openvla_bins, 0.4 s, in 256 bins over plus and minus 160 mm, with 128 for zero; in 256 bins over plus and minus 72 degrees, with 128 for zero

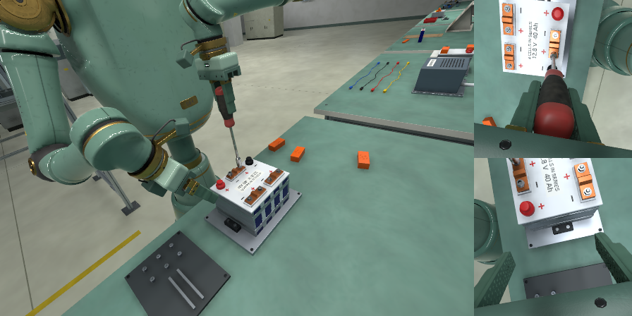R -89 66 468, 47 45 76, 72 30 -62, 94. L -26 -128 534, 21 83 51, -62 -29 73, 29. Base. Camera 504, -15 -81 -57

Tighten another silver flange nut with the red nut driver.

128 128 128 128 128 128 218 130 130 128 129 132 130 46 128 128 128
